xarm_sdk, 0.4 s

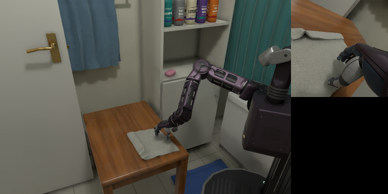R 506 -21 550, 5 0 -100, 99 -16 4, 52, tips 12 7 105, 18 69 106, 3 75 106, -10 74 102, -23 73 92. Camera 239 829 1299, 34 -80 -49, -92 -38 -2
arm.set_servo_cartesian([506.2, -21.2, 549.5, 177.4, -0.4, 81.0])
arm.set_gripper_position(551)
arm.move_thumb(12.2, 7.1, 104.8)
arm.move_index(17.7, 69.2, 105.6)
arm.move_middle(3.3, 74.6, 105.5)
arm.move_ring(-10.3, 74.1, 102.2)
arm.move_little(-23.1, 73.2, 91.9)

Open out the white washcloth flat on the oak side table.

arm.set_servo_cartesian([543.7, -6.3, 556.1, 175.5, -1.2, 99.8])
arm.set_gripper_position(195)
arm.move_thumb(12.2, 25.4, 104.7)
arm.move_index(17.7, 55.8, 105.4)
arm.move_middle(3.3, 54.3, 105.5)
arm.move_ring(-10.3, 54.0, 102.1)
arm.move_little(-23.1, 54.6, 92.1)
